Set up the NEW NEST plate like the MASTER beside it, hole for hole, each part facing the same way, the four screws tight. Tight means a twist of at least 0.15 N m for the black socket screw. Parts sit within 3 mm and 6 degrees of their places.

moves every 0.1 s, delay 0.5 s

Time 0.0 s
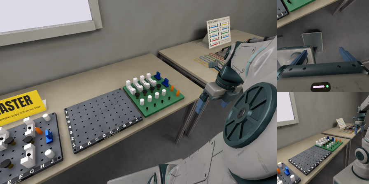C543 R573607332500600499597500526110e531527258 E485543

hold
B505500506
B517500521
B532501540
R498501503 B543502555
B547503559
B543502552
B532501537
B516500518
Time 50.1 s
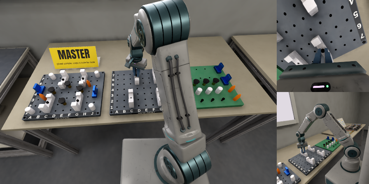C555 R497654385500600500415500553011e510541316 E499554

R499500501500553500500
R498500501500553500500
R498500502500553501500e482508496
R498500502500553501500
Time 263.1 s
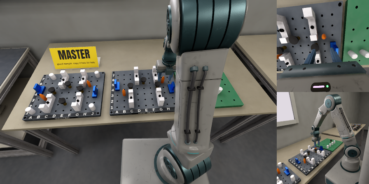C555 R538643368500600501600500507049e523529300 E499554

R568500505e523513524
R567500505e525515524
R561501504e526516521
R554502503e526516517
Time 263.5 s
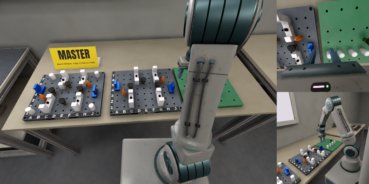C555 R571640370500600499600500507046e535532307 E499554

R544503503e523514514
R534505503e519512511
R523506501e513509508
R514506500e508506505
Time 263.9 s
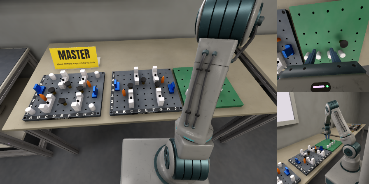C555 R596641372500600499600501507046e543536315 E499554

R506503500e503502503
hold
hold
hold
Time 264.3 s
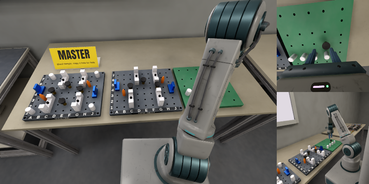C555 R613642373500600499600501507046e553543321 E499554

R500500500
hold
hold
R500504501
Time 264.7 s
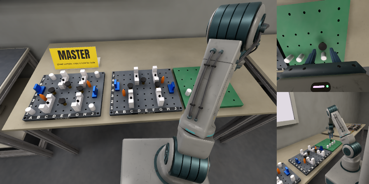C555 R615644373500600499600500507046e555544323 E499554

R499508501
R499514501
R500518501
R500520500
R500518500
R500512500
R500507500
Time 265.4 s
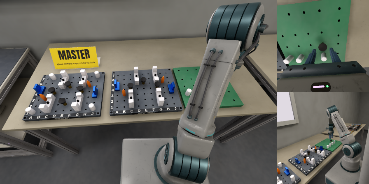C555 R615645373500600499600500507046e555545324 E499554

R500503500
R500501500501500500460
R500500500501500500460
R500500499500500500462
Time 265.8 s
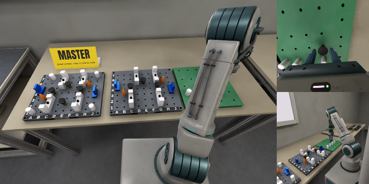C555 R615653373500600499600500507046e557548326 E499554

hold
R500498500
R500489500
R499477500
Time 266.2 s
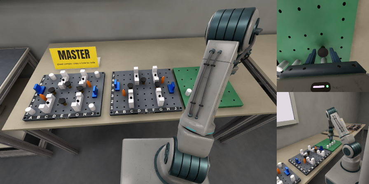C555 R615655373500600500600500507038e557548327 E499554

R493464498
R485457496
R467463491
R450474487
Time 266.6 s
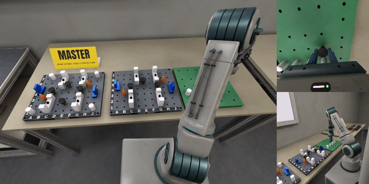C555 R615653373500600500600500507033e557548326 E499554

R439485485e466476467
R437493484
R436498483
R436500483
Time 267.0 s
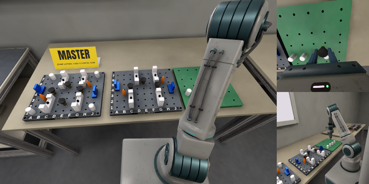C555 R611639372500600500600500507033e553542320 E499554

R436500483
R436500484
R436500484
R436500483
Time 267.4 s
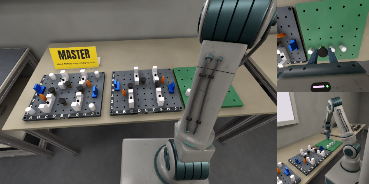C555 R585634366501600500600499507033e540532306 E499554

R436500484
R436500484
R438504484
R440508484
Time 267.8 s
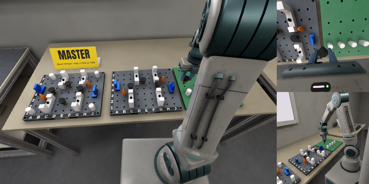C555 R558634359501600500600499507033e534526291 E499554

R448516487
R459523490
R475527494
R488526497
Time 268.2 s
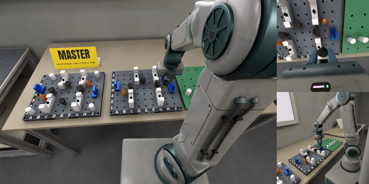C555 R531634352501600500600499507033e532523281 E499554

R497521499500501501500
R500514500
R500507500
hold
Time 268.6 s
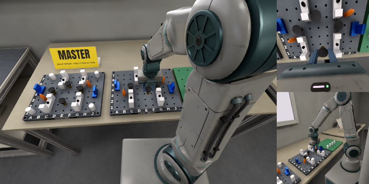C555 R511642346501600500600499507033e527524282 E499554

hold
hold
hold
hold
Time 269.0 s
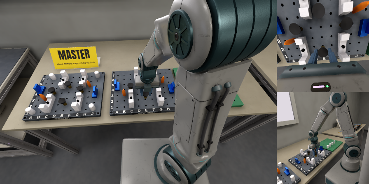C555 R509650346500600500600500506033e523526288 E499554

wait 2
R501502500
R500504499
R500505499
R500505500
R500506500
R500506500e494502503
R500506500
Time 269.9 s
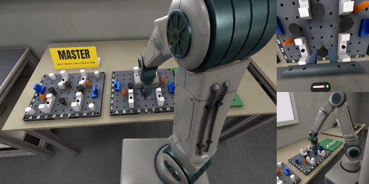C555 R509650346500600500600500506033e522526288 E499554

R500505500
R501505500
hold
hold
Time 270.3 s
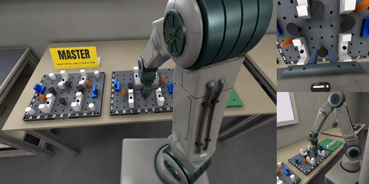C555 R509653346500600500600500506033e521526290 E499554

R500500500
hold
hold
hold
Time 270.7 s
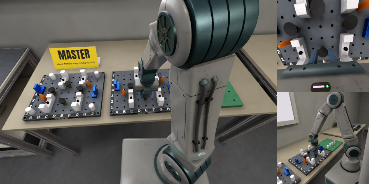C555 R509655346500600500600500506033e520527291 E499554

R500500500500500500515
R500500500500500500511
hold
hold
R500498500
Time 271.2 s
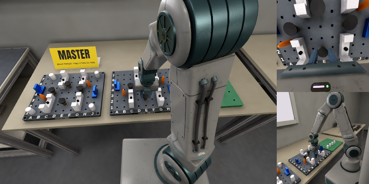C555 R509655346500600500600500506033e520527291 E499554

R501490500
R504480501
R514472502
R527469504500500500493
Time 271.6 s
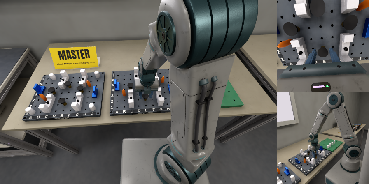C555 R509655346500600500600500506044e519527291 E499554

R543476506
R555486508
R562495509
R563499509
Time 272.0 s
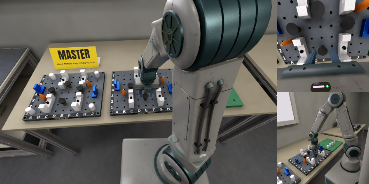C555 R510651346500600500600500506044e522526288 E499554

R561501509
R559500509
R553501508
R547502507
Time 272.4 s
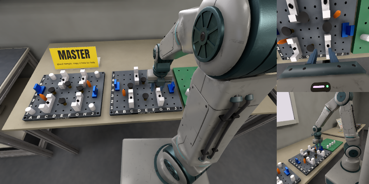C555 R526641348500600500600500506037e530524282 E499554

R537503506
R529505504
R519506502
R511506501
